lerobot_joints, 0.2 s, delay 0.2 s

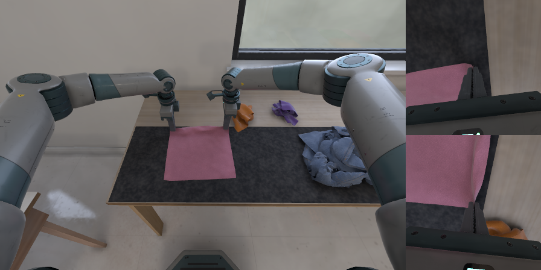R joints 91 19 -113 74 -84 67 -35, 711 -113 41, 3 0 -100, 100 0 3, 2. L joints 85 25 -102 79 86 -74 -35, 699 146 40, 3 0 -100, 100 0 3, 2. Torso joints 717. Base. Head 0 49. Camera 137 0 639, 65 0 -76, 0 -100 0
{"right_j1.pos": 90.8, "right_j2.pos": 18.6, "right_j3.pos": -113.3, "right_j4.pos": 74.0, "right_j5.pos": -84.3, "right_j6.pos": 67.0, "right_j7.pos": -35.4, "right_grip.pos": 2, "left_j1.pos": 84.8, "left_j2.pos": 25.0, "left_j3.pos": -101.8, "left_j4.pos": 78.8, "left_j5.pos": 86.2, "left_j6.pos": -74.2, "left_j7.pos": -35.2, "left_grip.pos": 2, "t1.pos": 716.8, "forward.pos": 0.0, "left.pos": 0.0, "turn_left.pos": 0.0, "pan.pos": 0.0, "tilt.pos": 48.8}

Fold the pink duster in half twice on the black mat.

{"right_j1.pos": 98.2, "right_j2.pos": 23.8, "right_j3.pos": -114.3, "right_j4.pos": 91.9, "right_j5.pos": -88.5, "right_j6.pos": 66.7, "right_j7.pos": -22.6, "right_grip.pos": 0, "left_j1.pos": 90.2, "left_j2.pos": 30.7, "left_j3.pos": -101.3, "left_j4.pos": 95.7, "left_j5.pos": 83.9, "left_j6.pos": -76.5, "left_j7.pos": -24.0, "left_grip.pos": 0, "t1.pos": 716.9, "forward.pos": -0.1, "left.pos": 0.0, "turn_left.pos": 0.0, "pan.pos": 0.0, "tilt.pos": 48.8}
